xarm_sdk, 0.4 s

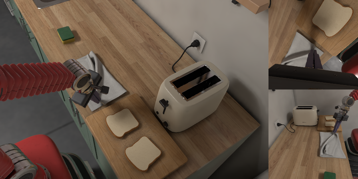R 393 142 41, 29 17 -94, -82 -47 -34, 3. Camera 180 -397 891, 36 48 -80, 84 -54 5
arm.set_servo_cartesian([393.3, 141.9, 41.3, -160.3, 0.0, -60.3])
arm.set_gripper_position(19)

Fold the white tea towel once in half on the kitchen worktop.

arm.set_servo_cartesian([393.1, 142.1, 41.3, -160.4, 0.0, -60.2])
arm.set_gripper_position(152)
